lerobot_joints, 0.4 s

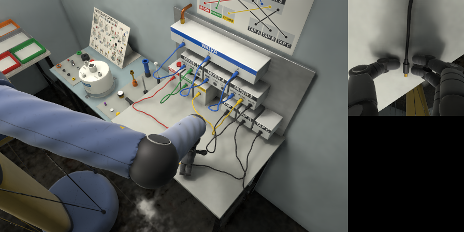R joints 79 62 -123 92 -48 -1 -103, 607 -534 804, -7 9 -99, -74 -67 -1, 24, tips 0 -24 158, 15 22 160, -15 23 161. Torso joints 927. Base. Camera 254 -969 1961, 35 49 -80, 76 -64 -6
{"j1.pos": 78.8, "j2.pos": 61.6, "j3.pos": -122.8, "j4.pos": 92.3, "j5.pos": -48.5, "j6.pos": -0.6, "j7.pos": -102.8, "grip.pos": 16, "thumb_x.pos": 0.0, "thumb_y.pos": -24.1, "thumb_z.pos": 158.3, "index_x.pos": 15.2, "index_y.pos": 22.4, "index_z.pos": 159.7, "middle_x.pos": -15.2, "middle_y.pos": 22.8, "middle_z.pos": 160.5, "t1.pos": 926.6, "forward.pos": 0.0, "left.pos": 0.0, "turn_left.pos": 0.0}

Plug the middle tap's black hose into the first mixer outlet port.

{"j1.pos": 78.8, "j2.pos": 61.7, "j3.pos": -122.8, "j4.pos": 92.2, "j5.pos": -48.4, "j6.pos": -0.6, "j7.pos": -102.8, "grip.pos": 9, "thumb_x.pos": 0.0, "thumb_y.pos": -19.1, "thumb_z.pos": 158.3, "index_x.pos": 15.2, "index_y.pos": 17.4, "index_z.pos": 159.7, "middle_x.pos": -15.2, "middle_y.pos": 16.8, "middle_z.pos": 159.5, "t1.pos": 926.6, "forward.pos": 0.1, "left.pos": 0.0, "turn_left.pos": 0.0}
